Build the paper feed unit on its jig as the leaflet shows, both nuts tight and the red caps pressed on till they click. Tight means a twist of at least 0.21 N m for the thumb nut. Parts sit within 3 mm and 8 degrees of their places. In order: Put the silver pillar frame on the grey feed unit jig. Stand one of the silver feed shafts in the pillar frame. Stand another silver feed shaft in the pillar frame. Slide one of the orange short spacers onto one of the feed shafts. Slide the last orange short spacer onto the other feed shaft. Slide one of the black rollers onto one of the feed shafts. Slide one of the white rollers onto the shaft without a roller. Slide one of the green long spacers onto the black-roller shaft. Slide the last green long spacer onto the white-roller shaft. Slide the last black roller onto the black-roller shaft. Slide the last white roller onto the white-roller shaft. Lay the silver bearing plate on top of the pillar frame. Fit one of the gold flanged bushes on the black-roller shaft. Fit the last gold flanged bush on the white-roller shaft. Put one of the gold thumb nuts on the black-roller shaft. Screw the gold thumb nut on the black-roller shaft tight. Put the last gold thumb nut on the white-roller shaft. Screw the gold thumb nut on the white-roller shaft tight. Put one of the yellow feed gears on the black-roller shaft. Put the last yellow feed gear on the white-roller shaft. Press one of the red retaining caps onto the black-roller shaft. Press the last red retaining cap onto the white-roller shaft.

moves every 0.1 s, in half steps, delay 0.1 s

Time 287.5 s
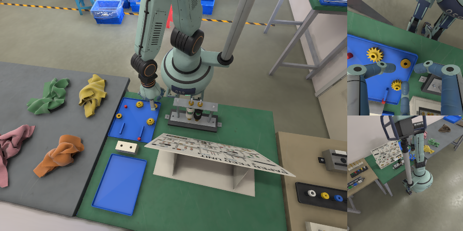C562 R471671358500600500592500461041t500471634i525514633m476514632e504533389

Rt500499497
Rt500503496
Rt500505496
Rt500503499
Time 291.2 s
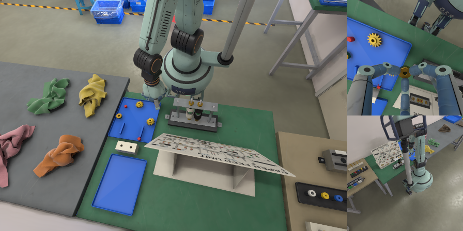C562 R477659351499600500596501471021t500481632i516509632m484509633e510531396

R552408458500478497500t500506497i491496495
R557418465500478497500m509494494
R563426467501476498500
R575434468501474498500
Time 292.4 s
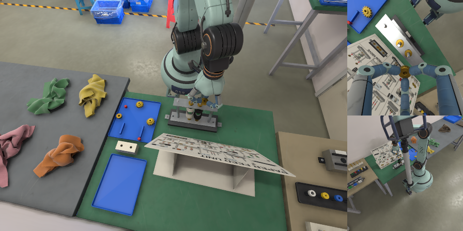C562 R529629331498600500598501518021t500481632i516509633m484509633e507530408

R537520492500494497500
R517514497
R508510499
hold
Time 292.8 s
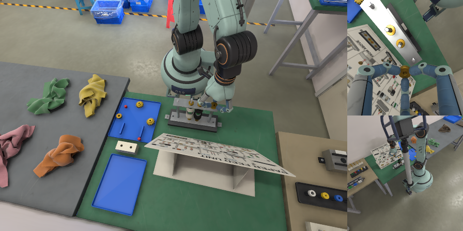C562 R536633329499600500598501522021t500481633i516509633m484509633e508531401

hold
hold
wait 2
R505502513
R509506526
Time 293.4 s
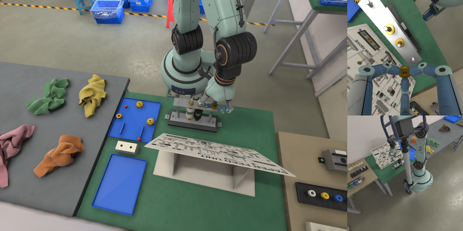C562 R536633329500600500598500522021t500481633i516509633m484509633e508531401

R509510526
R509512519
R506514512
R503514507
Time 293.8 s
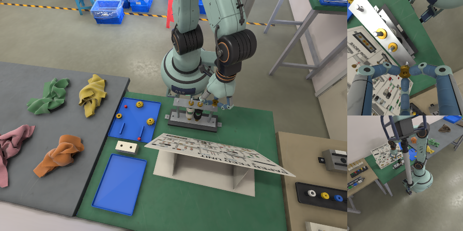C562 R538635334500600500598500522021t500481633i516509633m484509633e507530403

R500514503
R500514503
R502516501
R502516501
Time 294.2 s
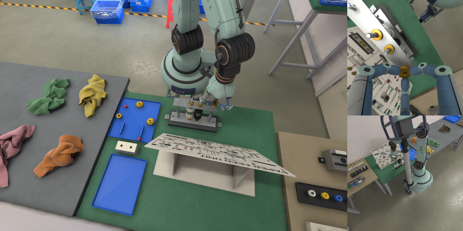C562 R538638335500600500598500522021t500481633i516509633m484509633e507530402

R500512500
R498508499
hold
hold
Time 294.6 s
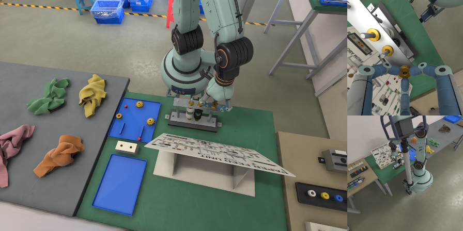C562 R539641335500600500598500522021t500481633i516509632m484509633e508531401

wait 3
R498506499t500503498i496498498m505497497
Rt500501500i499500500m501500500
Rt500498500i502501500m498501500
R498504499t500495500i504502500m496502500
Rt500491501i508504500m493504500
Rt500494500i508504500m493504500
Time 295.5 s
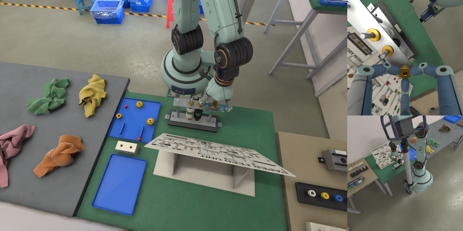C562 R538641335500600500598500522024t500479632i517510632m482510632e508531401

Ri505503500m496502500
Ri501501501
R500486500
R500462500
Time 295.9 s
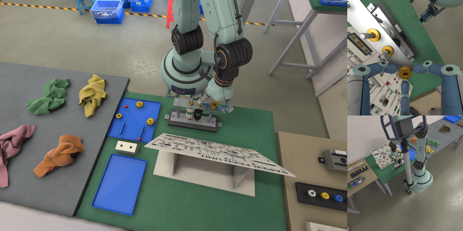C562 R538641335500600500598500522038t500473632i524514632m477513632e508531400

R500446500
R500446503
R502460501
R500482500
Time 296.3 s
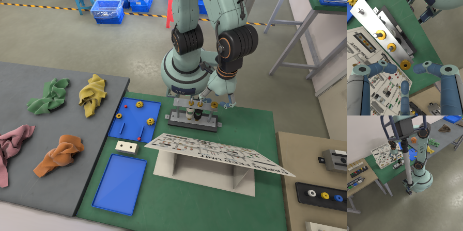C562 R538632335500600500598500522038t500473632i523513633m477513632e506530406

hold
hold
R500500500
Rt500498503i502501502m499501503
Rt500487511i512507510m489507511
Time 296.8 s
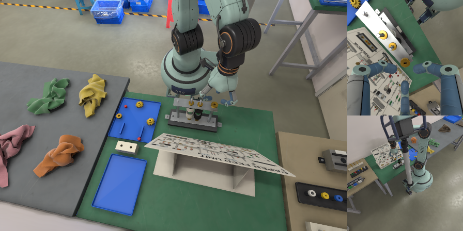C562 R538629335500600500598500522038t500473632i523513633m476513632e505530407

Rt500471515i529517515m471517516
Rt500453511i539523512m461523512
Ri536520505m464521504
Rt500475499i523513499m477513498
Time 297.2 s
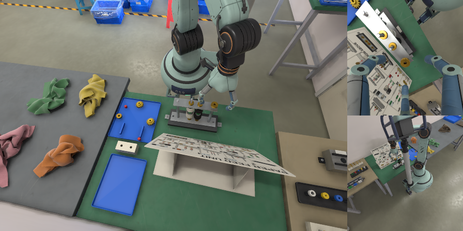C562 R538629335500600500598500522111t500436649i555532649m445532649e505530407

Rt500489498
hold
Rt500496499
hold
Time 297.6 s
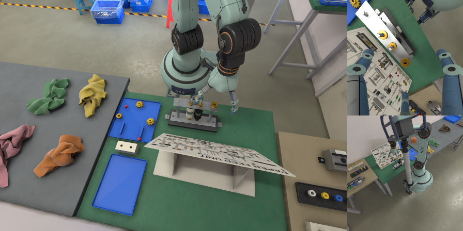C562 R538629335500600500598500522142t500418647i570541647m429541647e505530407

Rt500510501i492496500m508495500
Rt500514500i490494499m510494500
Ri491495499m510495500
Rt500508499i492495499m509495499
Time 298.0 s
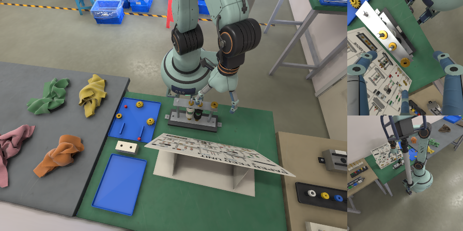C562 R538629335500600500598500522127t500428647i562536647m438536647e505530407

Rt500505500i490494500m509495500
Rt500505500i490494500m509494500
Rt500505500i490494500m510494500
Rt500507500i490494500m510494500
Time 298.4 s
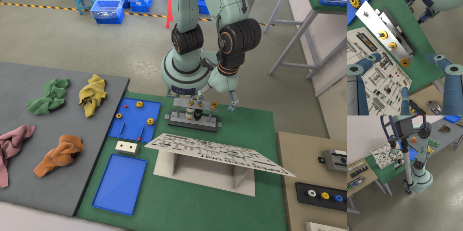C562 R538629335500600500598500522106t500436647i551530647m448530647e505530407

Rt500508500i490494500m510494500
Rt500508500i490494500m510494500
Rt500508500i490494500m510494500
Rt500508500i490494500m510494500
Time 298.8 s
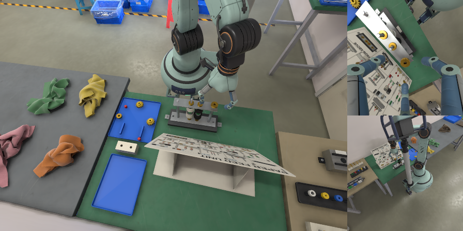C562 R538629335500600500598500522082t500445647i540523647m459523647e505530407

Rt500509500i489494500m511494500
Rt500511500i489494500m511494500
Rt500512500i490494500m511494500
Rt500512500i495497500m505497500
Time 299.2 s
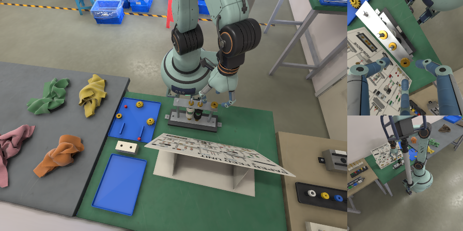C562 R538629335500600500598500522056t500456647i528516647m472516647e505530407

Rt500512500i496498500m504498500
Rt500509500i499499500
Rt500503499i493496498m507496498
Rt500503500i499499500m501499500
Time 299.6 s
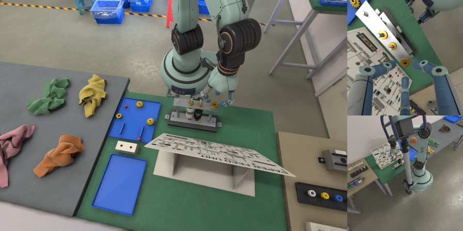C562 R538629335500600500598500522040t500470647i523513647m477513647e505530407

Rt500503499i496498499m504498499
Rt500502501i502501501m498501501
R500508500t500502499i498499499m502499499
R501528498t500502500i502501500m498501500
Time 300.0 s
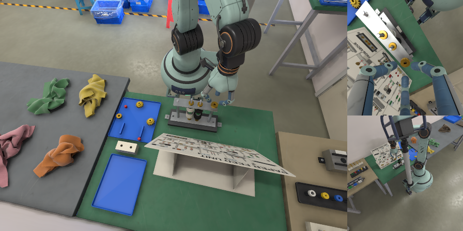C562 R538629335500600500598500522034t500472647i521512646m479512646e505530407

R503542500i502501500m498501500
R503544500
R500536500t500504501i497498501m503498501
R498520499t500504500
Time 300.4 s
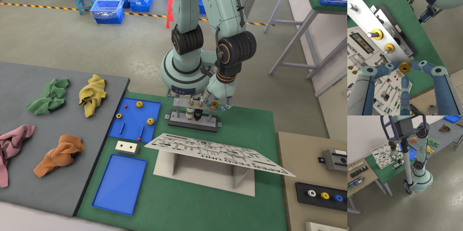C562 R539638335500600500598500522035t500474646i522513646m478513646e507530403

R498508499t500505500m504498500
R499502502t500505500i495497500m505497500
Rt500505500i495497500m505497500
Rt500501500i495497500m501500500
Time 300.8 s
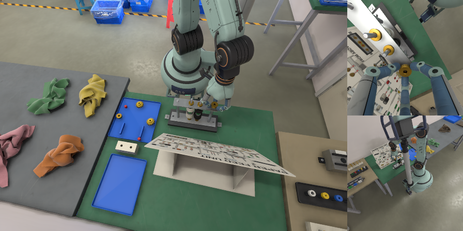C562 R538640335500600500598500522025t500480647i518510647m482510647e507531401

Rt500503498i495497497m505497497
R500500500500516500500t500508496i490495494m510494494
R500502500500558500500t500509496i489494494m512493494
R500502500500594500500t500508497i490495495m510494495
R500500500500606500500m510493495
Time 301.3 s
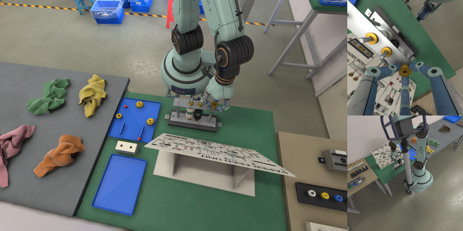C562 R539640335500600500600500503022t500481646i517509647m483510647e507531401

R500500500500606500500t500509496i488494494m512492494
R500500500500608500500t500510496i487494493m513491493
R500500500500608500500i486493493m513490493
R500500500500608500500
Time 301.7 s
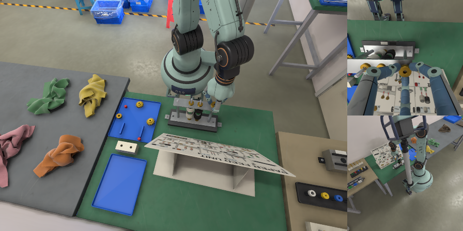C562 R539640335500600500571500430022t500481646i516509646m484510647e507531401

R500498500500608500500i486494493
R500498500498606499500
R500500500498608499500
R500500500500608500500
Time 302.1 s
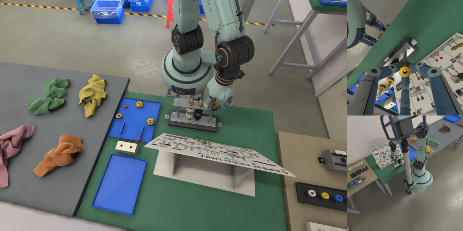C562 R539640335500600500498500400022t500481646i516509646m483510647e507531401

R500500500500608500500
R500500500500608500500
R500500500500608500500
R498500499500608500500
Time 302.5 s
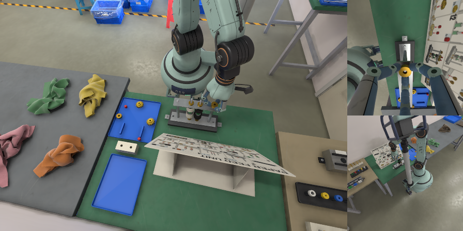C562 R539640335500600500426500433022t500481646i516509646m483510647e507531401

R498500499498592499500t500506497i492496496m508494496
R500498500498550499500t500501500i499499500m502499500
R500496500500498500500t500498500i502501500m499501500
R500494500502438504500t500496500i503502500m497502500
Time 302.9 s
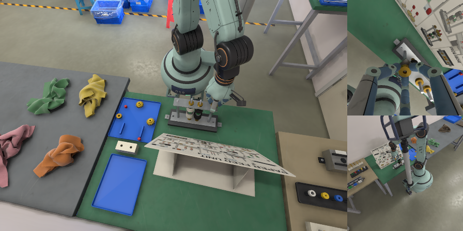C562 R539640335500600500401500488023t500480646i517509647m483510647e507531401

R502492501501398506500i503502499m497502499
R502492501504386505500
R500496500505382503500i502501500m498501500
R500500500506384502500
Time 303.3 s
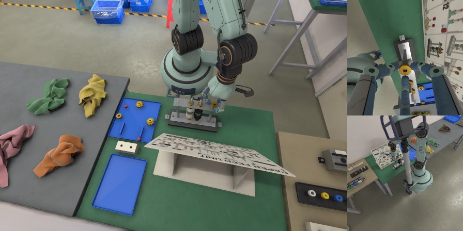C562 R539638335497600500427498431030t500476646i520511646m480512646e507531401

R500500500504382501500t500499500i501501500
R500498500506382499500
R500498500506384499500
R500500500506382499500
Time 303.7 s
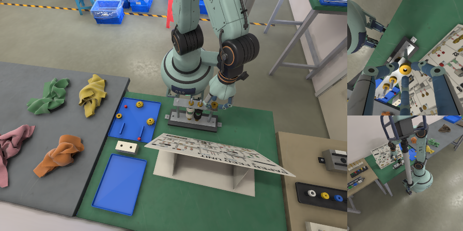C562 R539638335496600501507501400032t500476646i521512646m479512647e507531401

R500500500504382498500
R500500500504384498500
R500498500504384501500
R500498500504384501500
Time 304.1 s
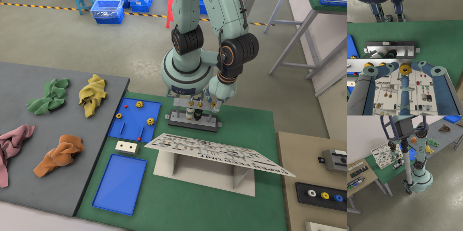C562 R539638335497600501582503443032t500475646i521512646m479512647e507531401

R500500500506382499500
R500500500506384499500
R500500500504384501500
R500504500503382500500
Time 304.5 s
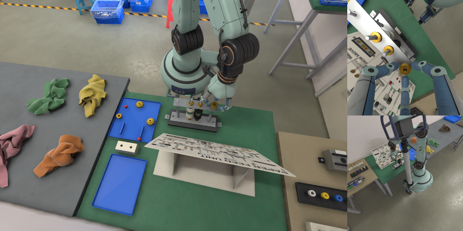C562 R539638335496600501596504526032t500475646i521512646m479512647e507531401

R500508500504384498500
R500508500506382499500
R501506498504402501500t500505500i497498500m504498500
R500504500503446500500
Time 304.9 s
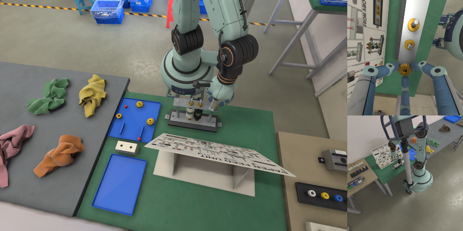C562 R539639335496600501540501592032t500475646i521512646m479512647e508531400

R500502500500484500500i497498500
Rt500502499i497499499m503498498
Rt500505497i493496497m508495496
Rt500509495i488493494m512492493
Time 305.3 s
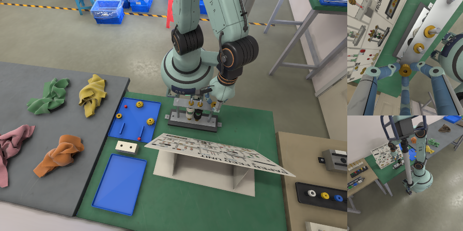C562 R539640335496600501517500599025t500480647i518510646m482511647e508531400

Rt500510496i488493494m512492494
R500500500500518500500t500513494i484491491m517490491
R500500500497564500500t500518491i479488487m522486486
R500500500496602499500
R500500500494616501500t500517492m520486487
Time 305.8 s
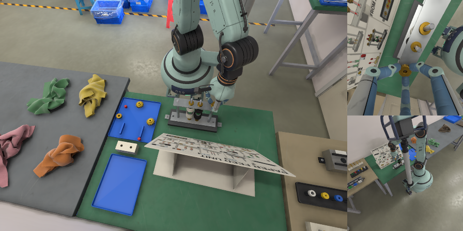C562 R539640335496600501538501593021t500481645i517509645m485510645e508531400

R501500498496618502500t500516492i480490488m519486488
R501500498494618501500i480491489
R500498497494618501500t500515493m518487489
R500498500496618499500
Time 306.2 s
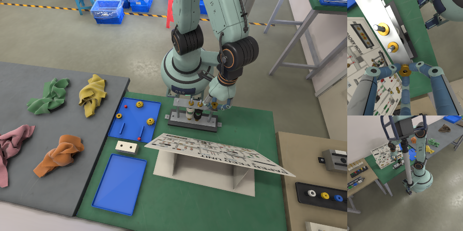C562 R539640335496600501595504530021t500481645i517508645m485510645e508531400

R500500500496618499500i482492490m517487489
R500498500494618501500t500515493m516487490
R498498499494616501500t500514493i483493491
R497498500494616501500i484493491m516488490
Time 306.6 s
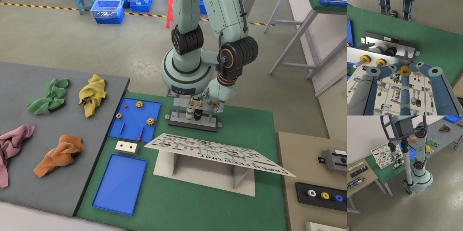C562 R539640335496600501583504445021t500481646i516508645m484510646e508531400

R499498502496616499500i485493492
R499500502496618499500t500513494m515488490
R499500502496618502500
R499500502496616502500m516488490
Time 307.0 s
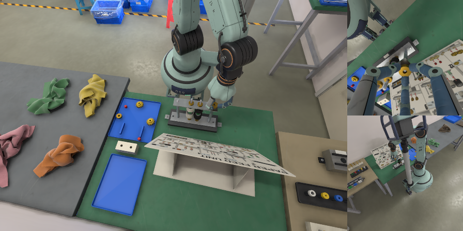C562 R539640335496600500510501401021t500481646i516509645m484510646e508531400

R498500499494618501500
R499500502494618501500
R499500502494618501500
R500500500494618501500
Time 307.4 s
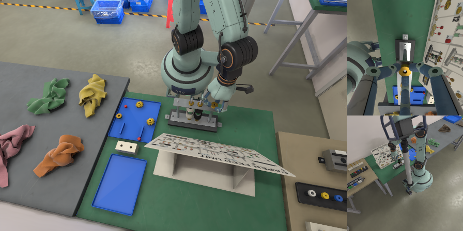C562 R539640335496600500430498429021t500481646i516509645m484510646e508531400

R500500500497600500500t500508497i490495496m510492495
R499498502499552502500t500501499i498499499m502499499
R499498502500498500500t500498500i501501500m499501500
R500494500503438500500t500498500i502501500m498501500
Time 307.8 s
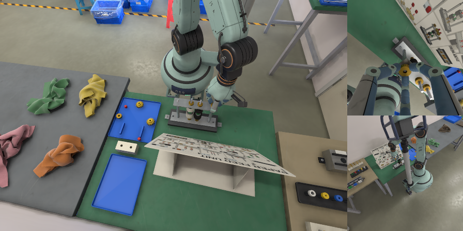C562 R538640335496600501401496489022t500480646i517509645m484510646e508531400

R500492500503398500500
R500492500504384501500
R500494500506384499500
R500498500506384499500
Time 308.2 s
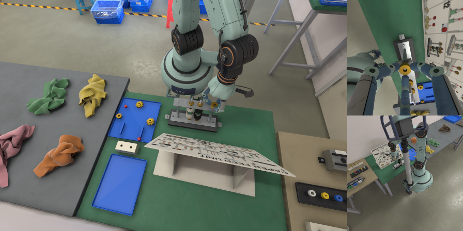C562 R538638335496600500427497431027t500478646i519510646m482511646e508531401

R498500499506384499500t500499500i500501500m498501500
R500498500506384499500
R501498498506384499500
R501500498504384498500
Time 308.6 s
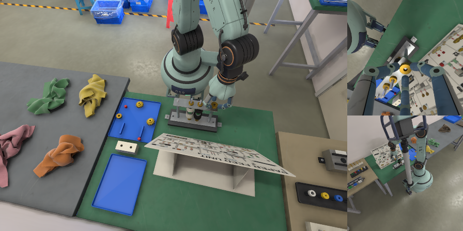C562 R538638335496600501507501400028t500478646i519511646m481512646e507531401

R500502500504380498500t500499500i501501500
R499502502504380501500i502501500m499500500
R500500500504384501500t500499501i502501501
R501500498506382499500t500499501
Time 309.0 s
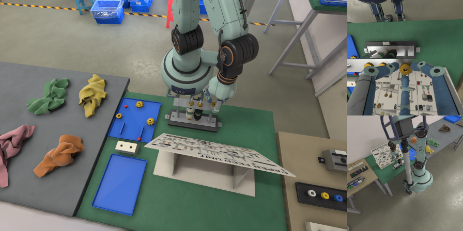C562 R538638335496600501582504442030t500477646i519511646m480512646e507531401

R500500500506384499500
R500500500504382501500
R500500500504382501500
R500502500506384499500
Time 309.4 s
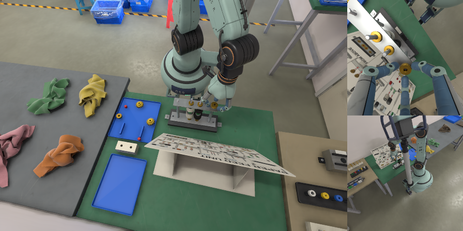C562 R538638335496600501596504527032t500476647i521512646m479512646e508531401

R500506500506384499500
R499508502504384498500
R499508502504400498500t500502500i499499500m501500500
R500506500503446500500t500510496i488493495m511494495
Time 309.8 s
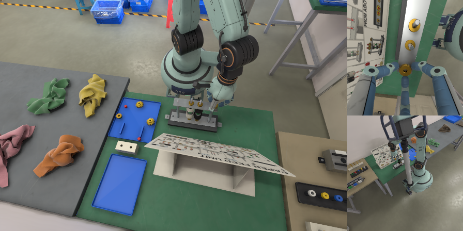C562 R538639335496600501540501592032t500476647i521512646m479512646e508531400

Rt500503500i498499500m503499500
Rt500511496i487493494m513492494
Rt500519490i478487486m523486486
Rt500523486i472484480m528483480
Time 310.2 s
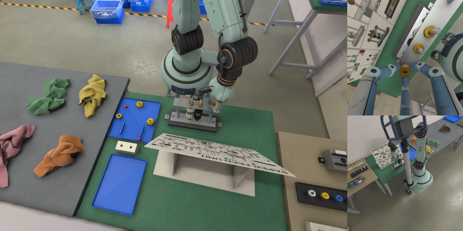C562 R538640335496600501517500599022t500481646i516509645m483510645e508531400

Rt500520489i477487484m524485484
R500500500497518500500t500517491i479488487m521486486
R500500500497564500500i480488487
R500498500497600500500
R500498500494616501500i480489488
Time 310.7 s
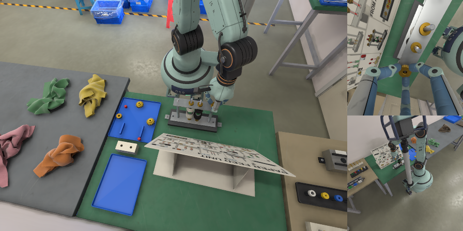C562 R538640335496600501537501593020t500482645i515508645m484511645e508531400

R500500500494618501500
R500500500494616501500
R501498498496616502500
R501498498497618500500i479490488m520484487
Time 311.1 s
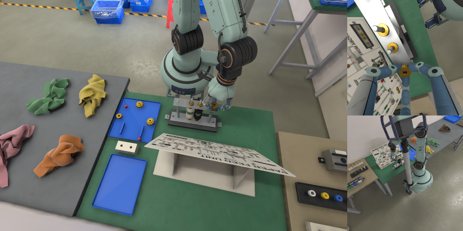C562 R538640335496600500591503540021t500482645i516508645m484511645e508531400

R501498498496618499500
R501498498494618501500
R500498500494616501500
R500498500494616501500t500516492i481490489m520485487
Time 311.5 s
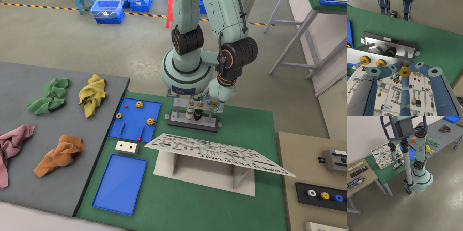C562 R539640335496600501583504445021t500481645i515509645m484510645e508531399

R500498500496616502500
R498498499496618502500
R498498499494618501500i482491490m519485487
R497498500494616501500t500515492m518485487
